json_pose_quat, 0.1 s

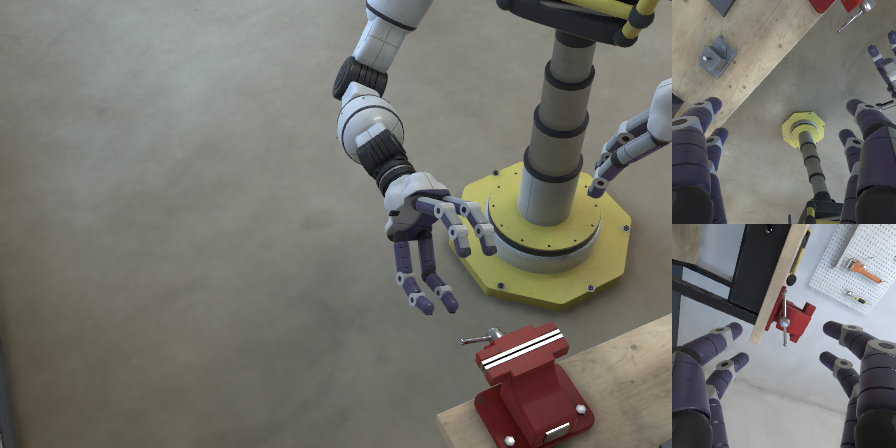R 867 122 146, 56 83 -1, -35 25 90, 134, tips 30 -82 235, 29 78 235, -29 79 235, -29 -79 235. L 676 410 355, 0 0 -100, 19 -98 0, 202, tips 29 117 235, 29 -117 234, -29 -117 234, -29 117 234. Camera 1630 493 1377, -48 -40 -78, -56 83 -8
{"right": {"position": [0.867, 0.122, 0.146], "rotation": [0.351, 0.055, 0.707, 0.612], "gripper": 0.134, "thumb": [0.030, -0.082, 0.235], "index": [0.029, 0.078, 0.235], "middle": [-0.029, 0.079, 0.235], "ring": [-0.029, -0.079, 0.235]}, "left": {"position": [0.676, 0.410, 0.355], "rotation": [0.001, 0.995, 0.096, 0.001], "gripper": 0.202, "thumb": [0.029, 0.117, 0.235], "index": [0.029, -0.117, 0.234], "middle": [-0.029, -0.117, 0.234], "ring": [-0.029, 0.117, 0.234]}}

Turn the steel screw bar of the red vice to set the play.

{"right": {"position": [0.858, 0.112, 0.145], "rotation": [0.347, 0.051, 0.705, 0.617], "gripper": 0.198, "thumb": [0.030, -0.118, 0.234], "index": [0.029, 0.115, 0.234], "middle": [-0.029, 0.116, 0.234], "ring": [-0.029, -0.113, 0.234]}, "left": {"rotation": [0.000, 0.995, 0.096, 0.000]}}
